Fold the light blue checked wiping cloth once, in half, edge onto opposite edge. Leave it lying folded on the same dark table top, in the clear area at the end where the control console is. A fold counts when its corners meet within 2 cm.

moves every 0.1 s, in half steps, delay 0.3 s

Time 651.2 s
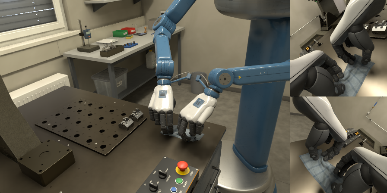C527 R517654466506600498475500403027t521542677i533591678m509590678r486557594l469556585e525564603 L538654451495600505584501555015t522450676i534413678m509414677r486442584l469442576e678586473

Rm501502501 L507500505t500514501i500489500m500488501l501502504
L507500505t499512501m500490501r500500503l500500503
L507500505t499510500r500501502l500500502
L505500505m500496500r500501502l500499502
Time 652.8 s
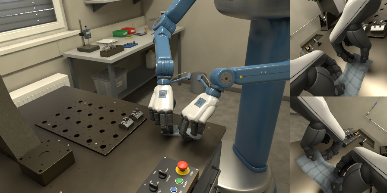C527 R517654466506600498475500403027t521543677i533591678m509591678r486557594l469556585e525564603 L540654452495600505584501555032t522458676i533405678m509405677r486443591l470444582e679585474

Rt500498500 Lt499506500
hold
Lm501498500
Rt500499500
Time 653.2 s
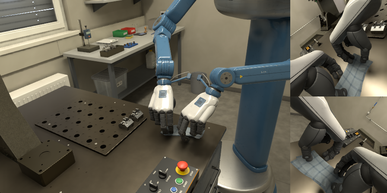C527 R517654465506600498475500403027t521542677i533591678m509591678r486557594l469556585e525564603 L540654452495600505584501555044t522466676i534401678m509401678r486443594l470445584e679585474

hold
Lm500499500
R501496504 L502494502t499503501
R501486504t500499500 L502484502
R500470502m500501500 L502468500t500500501m500501500
R498452500t500501500m500499499 L502452498t500497500
R490436500 L502438490
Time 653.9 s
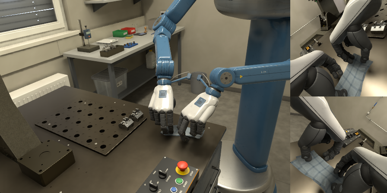C527 R517654466506600498475500403029t521542677i533591678m509592679r486557594l469556585e525564603 L540653452495600505584501555048t521469677i534401678m509399678r486443594l470445584e680585474

R480426499 L503428480
R470430495 L504430472
R468442495e467462493 L507442467
R474462498 L508464477
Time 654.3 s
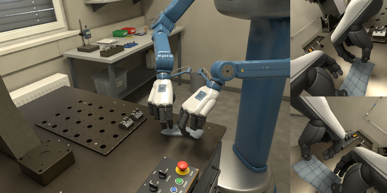C527 R516643465506600498475499403028t521542677i533591678m509591678r486557594l469556585e521561605 L540643451495600505584501555045t521467677i534401678m509400678r486443594l470445584e680585471

R488482502 L504482490
hold
hold
R499494504 L504496501
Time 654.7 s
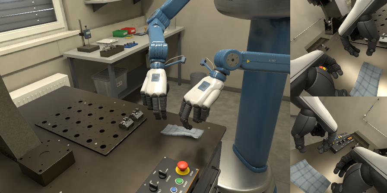C527 R510633464506600498475500403028t521542677i533591678m509591678r486557594l469556585e516555604 L541633445495600505584501555045t521467677i534401678m509400678r486443594l470445584e681583465

R490484511t500496500i500504500m500503500 L513486494t500503500i500497500m500497500
R477472519t500493500i500507500m500507500 L527472484t500506500i500493500m500494500
R463456529t500490500i500510500m500510500 L541456474t500509500i500490500m500491500e532476464
R456446536t500489500i500511500m500511500 L547446471
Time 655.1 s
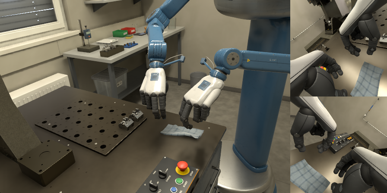C527 R509632465506600498475500403028t521542677i533591678m509591678r486557594l469556585e516555605 L541632444495600505584501555045t521467677i534401678m509400678r486443594l470445584e682583465

R458448534t500489500i500511500m500511500 L543448472
R467458527t500491500i500509500m500508500 L536460477
R483476516i500505500m500505500 L522478487
R493490507
